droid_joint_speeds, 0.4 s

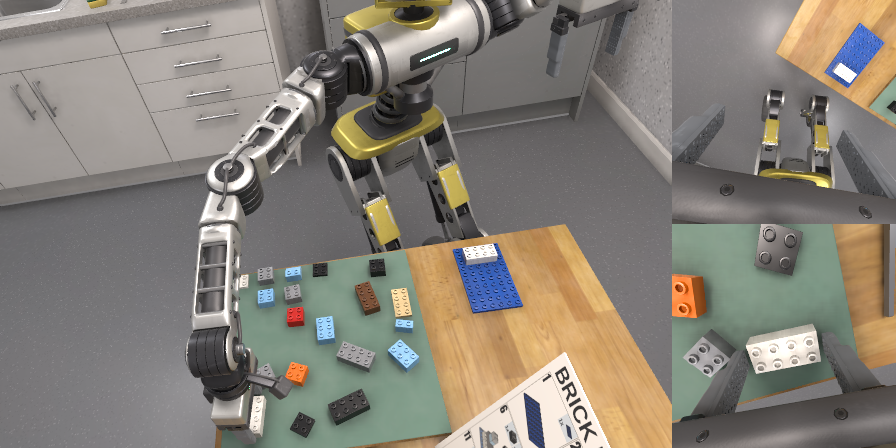R joints 77 63 -87 38 -87 80 -86, 447 -617 37, 0 0 -100, 87 -49 0, 72. L joints 131 30 -91 93 -53 106 -117, 370 105 386, 0 0 -100, -9 -100 0, 110. Torso joints 323. Base. Camera 851 -563 823, -65 25 -72, 48 87 -13

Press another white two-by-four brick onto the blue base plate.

[-0.02, 0.01, -0.01, 0.04, -0.01, -0.04, 0.03, 0.71, 0.00, 0.00, 0.00, 0.00, 0.00, 0.00, 0.00, 0.00, 0.000, 0.000, 0.000, 0.000]
